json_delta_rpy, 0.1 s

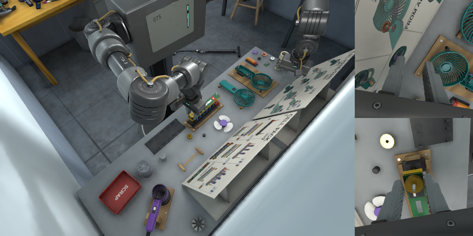R 368 -87 93, 0 0 -100, -99 -16 0, 31. L 513 339 141, 0 0 -100, -92 -39 0, 28. Base. Camera 783 -410 924, -45 27 -85, 59 80 -6

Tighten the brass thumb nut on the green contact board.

{"right": {"rotation": {"roll": 0.0, "pitch": 0.0, "yaw": 11.6}}}
